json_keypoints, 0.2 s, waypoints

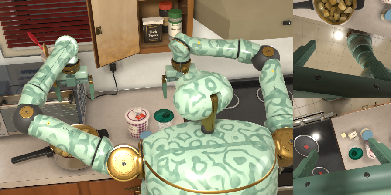R 412 13 366, 0 0 -100, 0 100 0, 110. L 398 409 400, 0 0 -100, 0 -100 0, 110. Camera -713 206 1175, 81 -4 -59, -8 -100 -4
{"right": {"points": [411.8, 13.3, 486.3, 411.6, -51.7, 366.3, 411.6, 78.3, 366.3]}, "left": {"points": [397.8, 409.1, 520.2, 397.8, 344.0, 400.2, 397.8, 474.0, 400.2]}}

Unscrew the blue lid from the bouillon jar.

{"right": {"points": [412.2, 13.5, 471.9, 412.1, -51.5, 351.9, 412.1, 78.5, 351.9]}, "left": {"points": [398.2, 409.3, 505.7, 398.3, 344.3, 385.7, 398.2, 474.3, 385.7]}}
